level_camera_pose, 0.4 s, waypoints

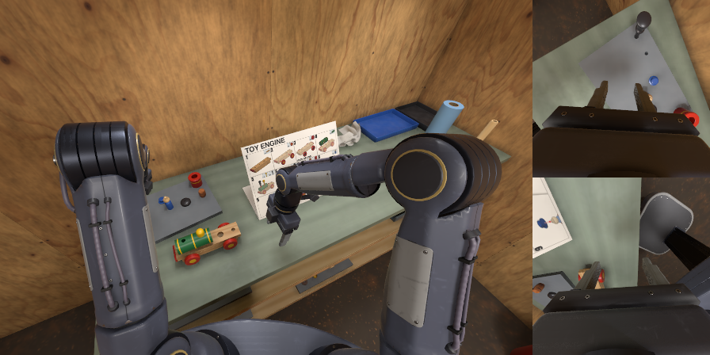R 32 620 361, -16 98 -7, 42 0 -91, 76. L -439 606 469, -34 94 3, 13 1 99, 47. Base. Camera 770, 0 72 69, 100 0 0
R508655340484598493542500409076 L390651367466594503513501599047 B500500500

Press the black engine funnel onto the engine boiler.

R508655340484599493542500409076 L357656381468594510531500595047
